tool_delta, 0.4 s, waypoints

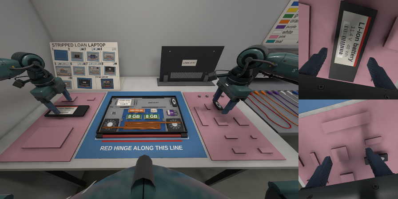R 319 313 321, 0 100 0, -1 0 100, 69. L -422 340 351, 0 100 0, 0 0 100, 82. Base. Head -2 41. Camera 403, 0 66 75, 100 0 0

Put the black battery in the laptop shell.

L500501532500500500500 B500500500
